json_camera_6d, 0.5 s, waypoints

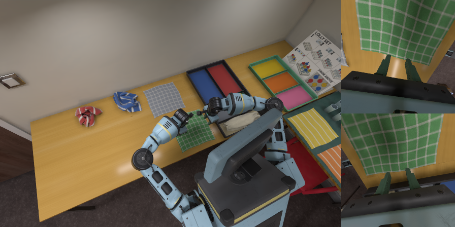R 247 47 1184, -4 46 89, -41 -82 41, 40. L 50 115 1143, -5 47 88, 41 82 -41, 40. Base. Camera 1943, 4 -46 -89
{"right": {"position": [0.247, 0.047, 1.184], "rotation": [-0.911, 0.348, -0.220, -0.410, -0.816, 0.408], "gripper": 0.040}, "left": {"position": [0.050, 0.115, 1.143], "rotation": [0.912, -0.342, 0.227, 0.408, 0.816, -0.409], "gripper": 0.040}, "base": [0.000, 0.000, 0.000]}

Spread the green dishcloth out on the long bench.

{"right": {"position": [0.244, 0.069, 1.228], "rotation": [-0.912, 0.347, -0.221, -0.409, -0.818, 0.405], "gripper": 0.040}, "left": {"position": [0.050, 0.139, 1.182], "rotation": [0.912, -0.346, 0.219, 0.408, 0.815, -0.413], "gripper": 0.040}, "base": [0.000, 0.000, 0.000]}
